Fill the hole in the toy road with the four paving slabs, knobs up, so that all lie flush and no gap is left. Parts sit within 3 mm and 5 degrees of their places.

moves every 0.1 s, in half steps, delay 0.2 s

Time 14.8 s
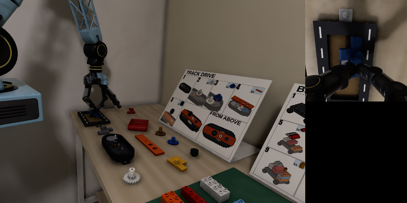C514 R433565474500600500586500551000t500489676i530611668m500508678r470611668e408392430

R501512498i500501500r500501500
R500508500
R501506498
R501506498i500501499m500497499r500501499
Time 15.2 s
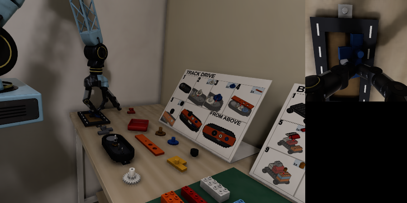C514 R434567473500600500586500551000t500489676i530610668m500508678r470610668e410393431

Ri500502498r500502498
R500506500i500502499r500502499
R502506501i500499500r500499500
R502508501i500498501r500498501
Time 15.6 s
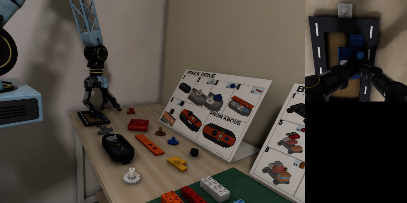C514 R434568473500600500586500551000t500489676i530611668m500509678r470611668e410393432

Rt500504498i500501499m500493496r500501499
Rt500506497i500495503m500490495r500495503
Ri500492505r500492505
Ri500492505r500492505
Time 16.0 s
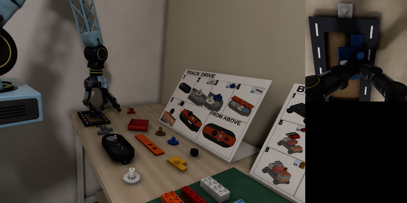C514 R434568473499600500586501551000t500489675i530611668m500508678r470611668e410393432

Rt500501500i500492505m500499500r500492505
R502506501t500500499i500497501r500497501
R502504501t500497500i500501499m500502500r500501499
R502500501t500487501i500512492m500512501r500512492
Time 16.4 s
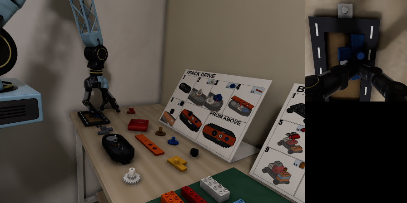C514 R434568473499600500586501551000t500489674i530603672m500508677r470603672e410393432

R502496501t500478502i500519488m500522501r500519488
R501494498t500478502i500519487m500523501r500519487
R498492499i500513490r500513490
R498490499m500507500
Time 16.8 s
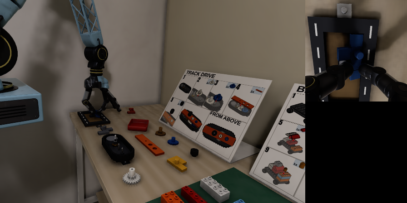C514 R434568473499600500586500551015t500480675i530611667m500518678r470611667e410393432

R498490499t500498500
R499490497i500503498r500503498
R498492499m500499500
R499492502i500502498r500502498
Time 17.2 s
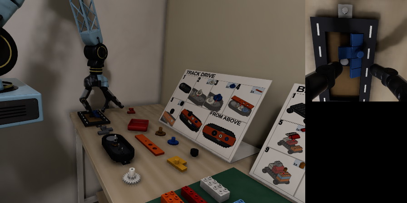C514 R434566473500600500586500551044t500465676i530623659m500533679r470623659e409392431

R498494504r500501499
R497496503t500501500
R496496505
R496496505
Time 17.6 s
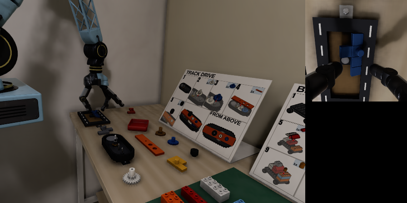C514 R434565473500600500586500551044t500465676i530625657m500532679r470625657e409391429

R495496506
R495498506
R496500509
R496500509
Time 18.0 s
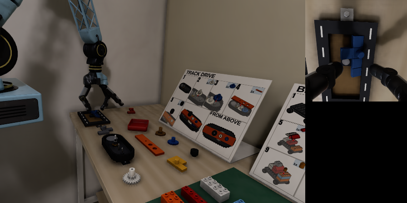C514 R433564474500600500586500551043t500466676i530625657m500532679r470625657e408391429

R496502509
R495502506
R496504505
R498504505
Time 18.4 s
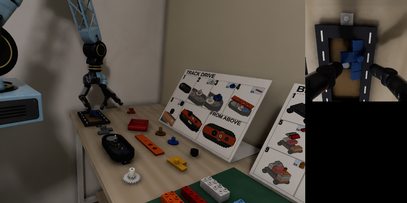C514 R432564476500600500586500551043t500466676i530625657m500532679r470625657e407392430

R498506504
R499506502
R499506497
R499506497
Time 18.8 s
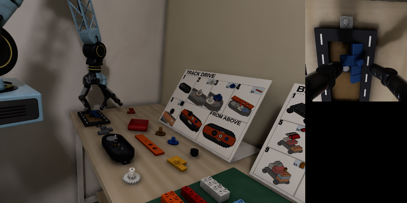C514 R431565477500600500586500551043t500466676i530625657m500532679r470625657e407392432

hold
R500504500
R500504500m500499499
R500506500
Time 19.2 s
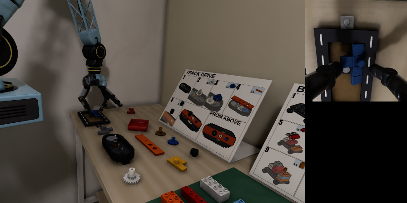C514 R431566477500600500586500551043t500466676i530625657m500532679r470625657e407393432

R500506500t500501499
R500506500
R500504500
hold
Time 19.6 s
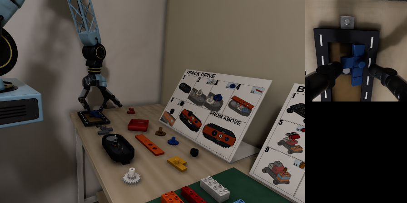C514 R431567477499600500586501551042t500466676i530625657m500531678r470625657e408393433

Rt500502500
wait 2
R500498500
R500494500
R502490501t500502500
R504490502t500502500
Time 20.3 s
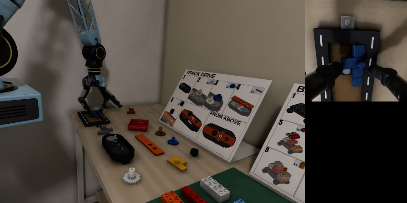C514 R431567477499600500586501551042t500466676i530625657m500531678r470625657e408393433

R505490502
R507492503
R508496506
R506500505
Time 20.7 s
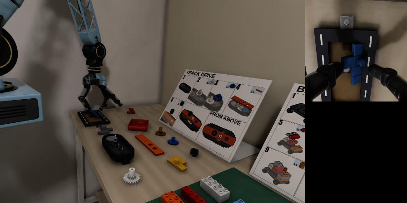C514 R431565477500600500586500551041t500467676i530625657m500531678r470625657e407392432

R504504502
R502506501
R502506501t500502500
R502506501
